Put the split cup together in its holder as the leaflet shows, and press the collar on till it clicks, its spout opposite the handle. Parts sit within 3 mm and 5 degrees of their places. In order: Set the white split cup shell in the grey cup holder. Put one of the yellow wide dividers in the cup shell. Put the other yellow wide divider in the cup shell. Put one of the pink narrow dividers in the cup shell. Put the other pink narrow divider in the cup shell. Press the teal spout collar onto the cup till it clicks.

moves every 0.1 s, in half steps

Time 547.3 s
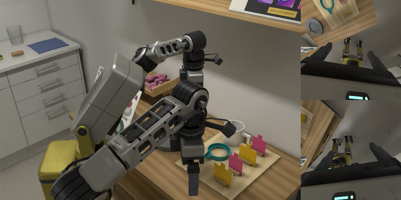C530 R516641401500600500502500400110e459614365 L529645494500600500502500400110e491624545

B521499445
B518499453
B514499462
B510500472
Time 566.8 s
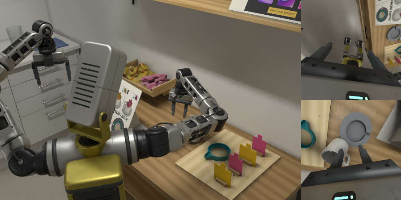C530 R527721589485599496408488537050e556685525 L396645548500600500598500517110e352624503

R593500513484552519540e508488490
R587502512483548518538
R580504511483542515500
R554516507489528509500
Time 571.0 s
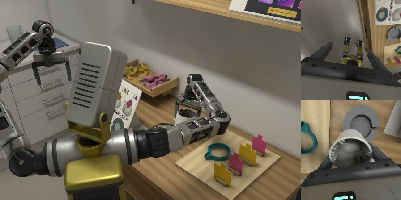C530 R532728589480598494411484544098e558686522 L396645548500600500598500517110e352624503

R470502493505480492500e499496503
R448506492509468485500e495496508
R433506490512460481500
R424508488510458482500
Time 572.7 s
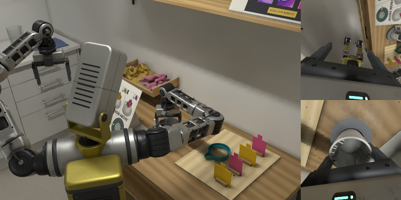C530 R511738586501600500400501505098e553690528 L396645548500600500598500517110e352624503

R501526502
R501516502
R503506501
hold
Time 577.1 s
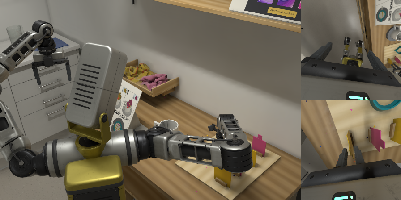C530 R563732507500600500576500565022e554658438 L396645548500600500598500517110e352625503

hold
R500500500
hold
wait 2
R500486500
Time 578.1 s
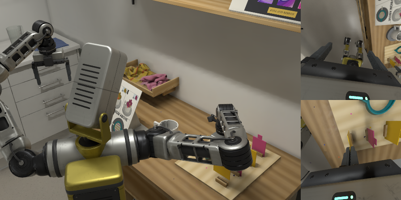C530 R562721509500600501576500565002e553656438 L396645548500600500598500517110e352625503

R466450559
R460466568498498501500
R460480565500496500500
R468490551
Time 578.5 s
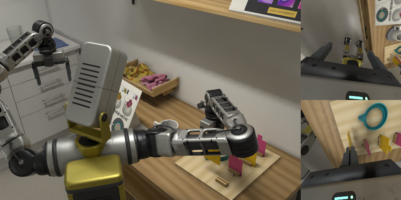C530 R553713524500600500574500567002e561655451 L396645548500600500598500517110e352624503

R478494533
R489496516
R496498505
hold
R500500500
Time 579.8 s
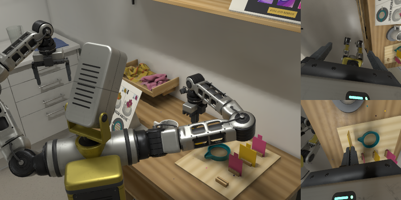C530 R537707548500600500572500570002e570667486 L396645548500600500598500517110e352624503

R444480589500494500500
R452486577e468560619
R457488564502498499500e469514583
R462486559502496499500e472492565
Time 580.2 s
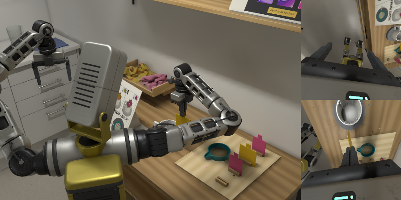C530 R527704564500600499570501571002e564679513 L396645549500600500598500517110e352624503

R454488571e463486573
R447490585501496502500e451482580
R447498582503496501500e451478568 Le502498499
R454510571e458476550
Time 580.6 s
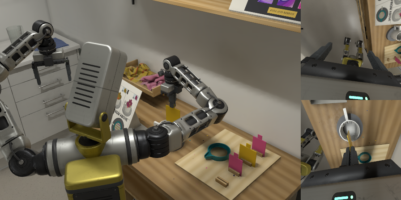C530 R515701582500600499568501574002e554675529 L396645548500600500598500517110e352624503

R473520543e475488528
R489528516e496502505
R499522503
hold
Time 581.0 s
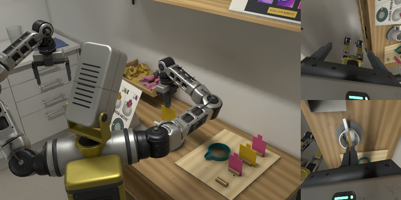C530 R512706588500600500568500574002e551674532 L396645548500600500599500517110e352624503

R500504500
hold
hold
hold
R503498493
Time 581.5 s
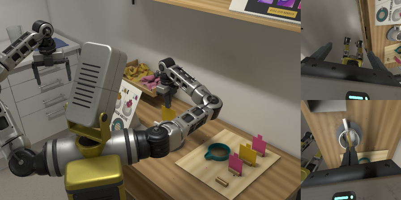C530 R512706588500600500568500574002e551674532 L396645548500600500598500517110e352624503

R508496490
R507498493
hold
R500500500
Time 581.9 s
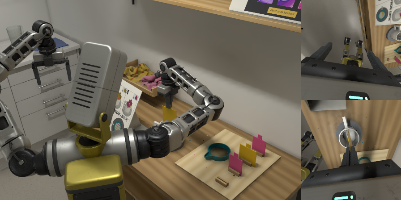C530 R513706587500600500568500574002e553674531 L396645548500600500598500517110e352624503

hold
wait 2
R500502500499500498500
R500506500
R500512500
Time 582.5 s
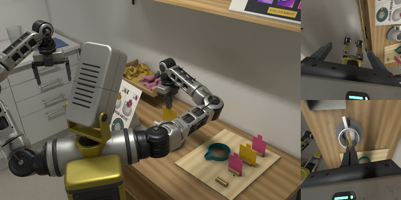C530 R513707587501600500568500574002e552675531 L396645548500600500598500517110e352624503

R500518500
R500526500
R501540497
R501550497
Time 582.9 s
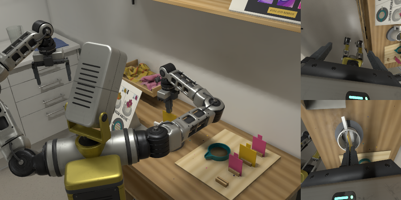C530 R513714586500600500568500574002e553677530 L396645548500600500598500517110e352624503

R501556497
R501556497
R502552499
R502544499
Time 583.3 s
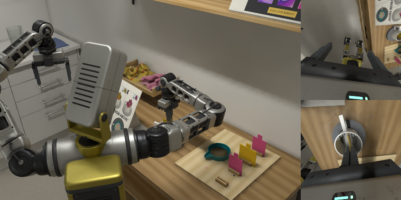C530 R513726586500600500568500574002e554680528 L396645548500600500598500517110e352624503

R502532499
R502522499
hold
R502502499
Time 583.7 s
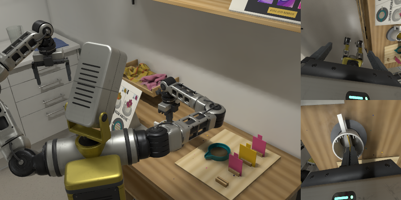C530 R513730586500600500568500574002e555682528 L396645548500600500598500517110e352624503

hold
hold
R502500499500500500515
R502500499500500500508
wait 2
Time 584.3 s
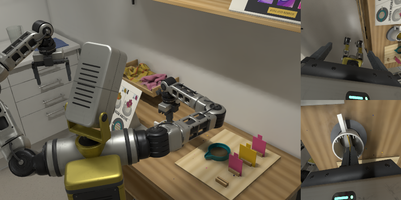C530 R513730586499600501568500574002e555682527 L396645548500600500598500517110e352624503

hold
hold
R500500500499500498500
hold
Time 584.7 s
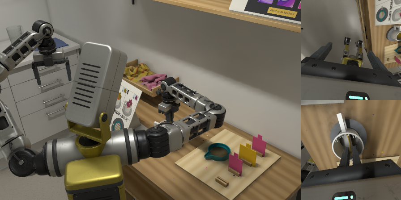C530 R513730586500600500568500574010e555682528 L396645548500600500598500517110e352624503

R500490500
R502474499
R514458492
R535450481
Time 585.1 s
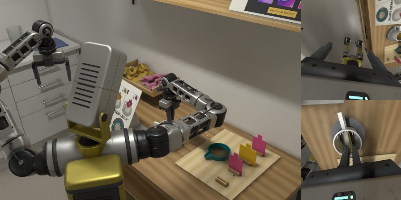C530 R514725586500600500568500574010e555681527 L396645548500600500598500517110e352624503

R557462467
R575486458500502500500
R585504452498504501505
R588506448498506501500
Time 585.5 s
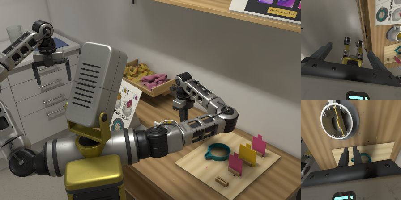C530 R532720575500600500569500572015e564678514 L396645548500600500598500517110e352624503

R588502448
R586500449500504500500
R585502452500504500508
R586500449499504498500
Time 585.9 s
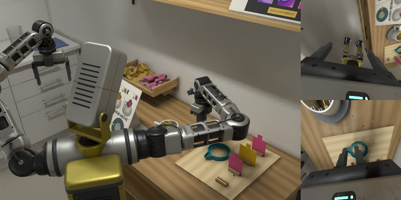C530 R551721564500600500571500570023e570675497 L396645548500600500598500517110e352624503

R588500448499504498505e512492432
R589502450500504500500e508496436
R588504452500504500506
R586504453500504500500
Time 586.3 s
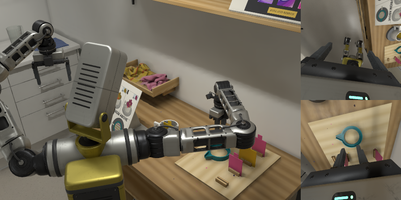C530 R571721553500600500573500568034e571673482 L396645548500600500598500517110e352624503

R585504452500504500500
R586502449499504498500
R583502448499504498500
R579504453
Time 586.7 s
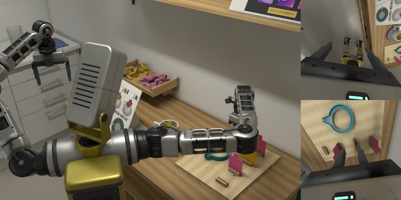C530 R587722543500600500575500566034e571671473 L396645548500600500598500517110e352624503

R566506462500502500504
R544508473
R524508485
R508504495499500498497
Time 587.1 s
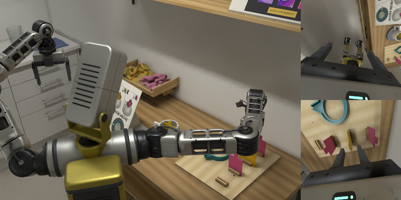C530 R598723537500600500576500565037e570670470 L396645548500600500598500517110e352624503

hold
hold
hold
hold
R497516499
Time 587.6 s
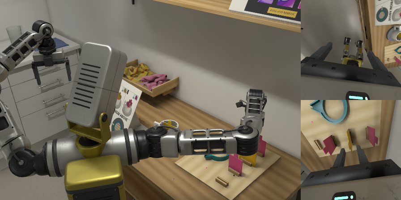C530 R598723537500600499576500565035e570670470 L396645548500600500598500517110e352624503

R497532499502500499487
R499536498e501510497
R497532499
R497520499
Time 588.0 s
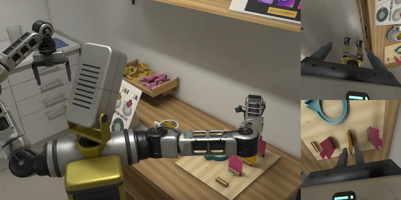C530 R597730536501600500576499565022e570672469 L396645548500600500598500517110e352624503

hold
hold
R500500500498502501478
hold
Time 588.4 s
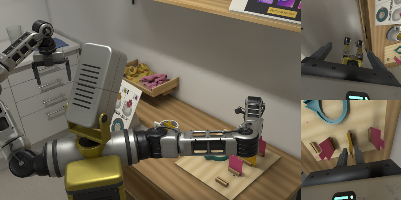C530 R597731536500600500576500565013e570671469 L396645548500600500598500517110e352624503

R501500502500500500500
R500500500
hold
hold
hold
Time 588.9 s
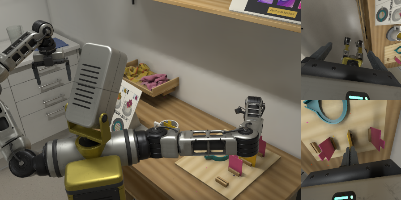C530 R597731536500600500576500565002e570671469 L396645548500600500598500517110e352624503

R500484500
R500466500
R493450504
R482442509
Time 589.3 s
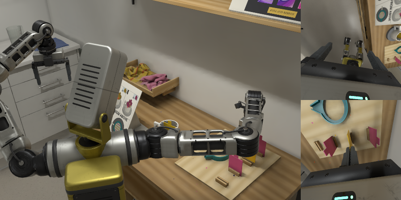C530 R596723537500600500576500565002e570671469 L396645548500600500598500517110e352624503

R462440522
R443444533500498500500
R435460536
R435478536501496502500
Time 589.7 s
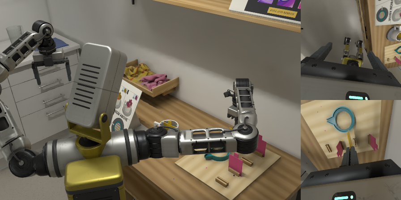C530 R584713544501600500575499566002e570670473 L396645548500600500598500517110e352624503

R449488527
R464492518
R482494509
hold
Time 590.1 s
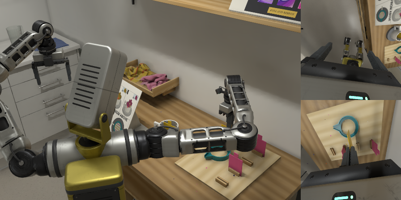C530 R577711547500600500575500567002e571671476 L396645548500600500598500517110e352624503

hold
hold
R485498510
R466494517500498500500
R444488528
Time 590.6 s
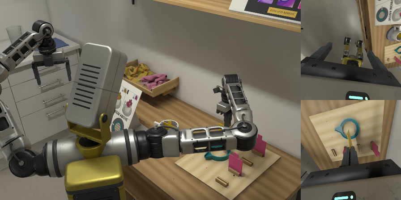C530 R573710549500600500574500567002e571671478 L396645548500600500598500517110e352624503

R430482539500496500500
R420480545498496501500
R415478548498496501500
R410478549500496500500
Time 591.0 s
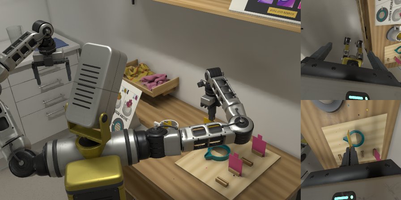C530 R556706558500600500572500569002e570673491 L396645548500600500598500517110e352624503

R410478549500496500500
R410478549500496500500e476508583
R412478548501496502500e471502582
R409480547501496502500e464498582 Le497496499
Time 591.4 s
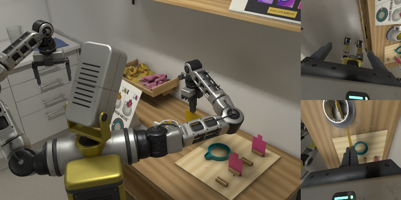C530 R537701569500600500570500571002e566675510 L396645548500600500598500517110e352623503

R409480547500496500500e458492580 Le502500499
R410478549500496500500e452482577
R411484546500496500500e449480569
R428512535e463486547
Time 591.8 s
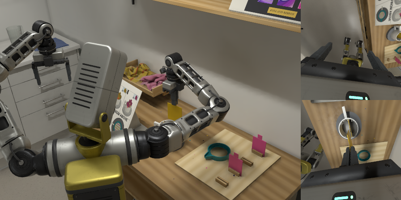C530 R517697580500600499568500573002e555672527 L396645548500600500598500517110e352624502

R451540523e484498519
R477544512
R494534506
R501518502
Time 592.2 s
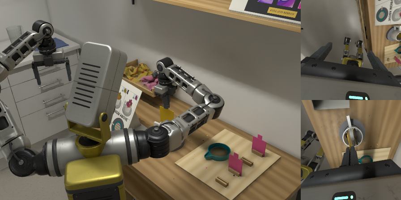C530 R510705583500600500568500573002e553673530 L396645548500600500598500517110e352624502

R500506500
hold
R500500500
hold
R502502499
R501504497
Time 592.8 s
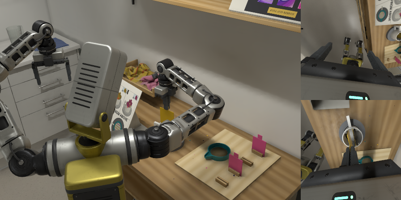C530 R510706583500600500568500573002e553673530 L396645548500600500598500517110e352624502

R499508498
R500512500
R500520500
R502526499
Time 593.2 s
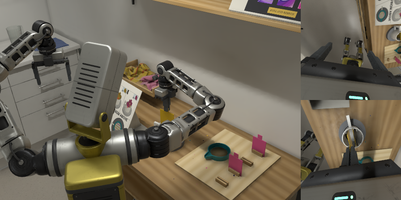C530 R510708583500600500568500573002e554674529 L396645548500600500598500517110e352624502

R501538497
R499550498
R500558500
R501558502501500502500
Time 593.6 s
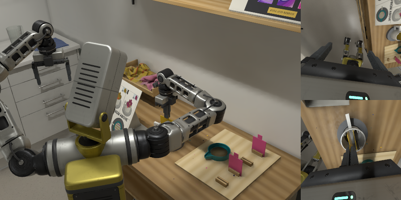C530 R510717583500600500568500573002e555678528 L396645548500600500598500517110e352624502

R500552500
R497544499
R498532501
R500520500
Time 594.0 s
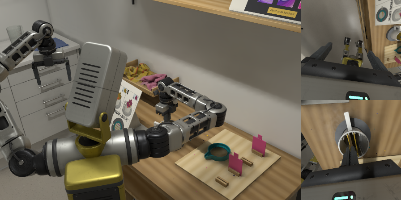C530 R510728583500600500568500573002e555681527 L396645548500600500598500517110e352624502

R502510499
hold
hold
R500504500500500500514
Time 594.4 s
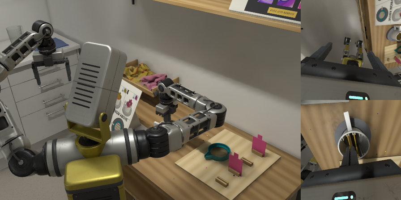C530 R510729583500600500568500573002e555681527 L396645548500600500598500517110e352624502

R500504500500500500508
hold
hold
R500496500
